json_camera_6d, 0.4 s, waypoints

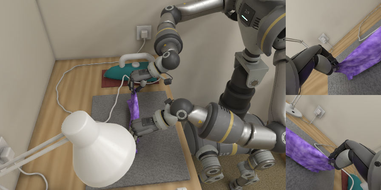R -41 -15 900, -33 71 62, -94 -16 -31, 0, tips 13 30 103, 18 39 105, 3 37 105, -11 38 102, -24 40 92. L -30 145 757, -33 71 62, 94 17 29, 0, tips 13 -28 104, 18 -39 104, 4 -36 105, -11 -38 102, -23 -40 92. Camera 1633, 1 -73 -69
{"right": {"position": [-0.041, -0.015, 0.900], "rotation": [0.116, 0.684, -0.720, -0.938, -0.164, -0.306], "gripper": 0.000, "thumb": [0.013, 0.030, 0.103], "index": [0.018, 0.039, 0.105], "middle": [0.003, 0.037, 0.105], "ring": [-0.011, 0.038, 0.102], "little": [-0.024, 0.040, 0.092]}, "left": {"position": [-0.030, 0.145, 0.757], "rotation": [-0.101, -0.683, 0.723, 0.940, 0.173, 0.295], "gripper": 0.000, "thumb": [0.013, -0.028, 0.104], "index": [0.018, -0.039, 0.104], "middle": [0.004, -0.036, 0.105], "ring": [-0.011, -0.038, 0.102], "little": [-0.023, -0.040, 0.092]}}

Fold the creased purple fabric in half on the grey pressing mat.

{"right": {"position": [-0.023, -0.010, 0.908], "rotation": [0.119, 0.684, -0.720, -0.926, -0.186, -0.330], "gripper": 0.000, "thumb": [0.016, 0.052, 0.094], "index": [0.016, 0.025, 0.097], "middle": [0.005, 0.032, 0.101], "ring": [-0.011, 0.038, 0.102], "little": [-0.024, 0.040, 0.092]}, "left": {"position": [-0.010, 0.151, 0.765], "rotation": [-0.110, -0.683, 0.722, 0.927, 0.191, 0.321], "gripper": 0.000, "thumb": [0.015, -0.051, 0.094], "index": [0.016, -0.025, 0.097], "middle": [0.004, -0.032, 0.101], "ring": [-0.011, -0.038, 0.102], "little": [-0.023, -0.041, 0.092]}}
